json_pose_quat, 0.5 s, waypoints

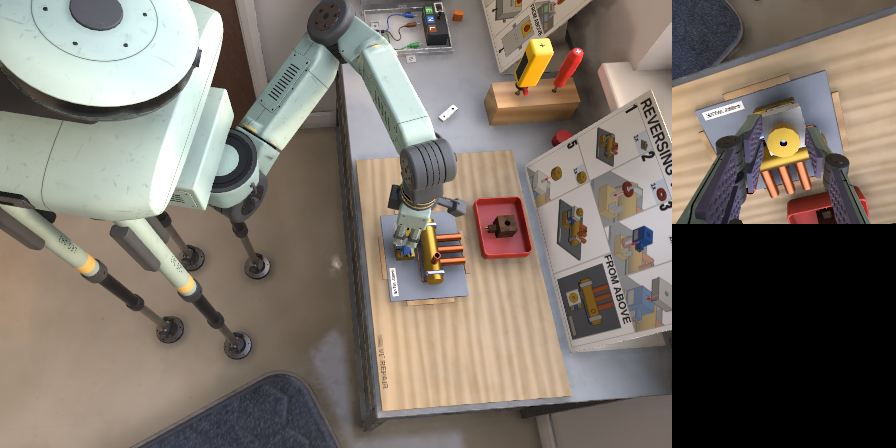R 579 -14 106, 0 0 -100, 5 100 0, 41. Base. Camera 510 -438 1053, -7 39 -92, 98 17 0
{"arm": {"position": [0.579, -0.014, 0.106], "rotation": [0.002, 0.027, 1.000, 0.002], "gripper": 0.041}, "base": [0.000, 0.000, 0.000]}

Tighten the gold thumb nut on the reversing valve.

{"arm": {"position": [0.579, -0.014, 0.105], "gripper": 0.022}}
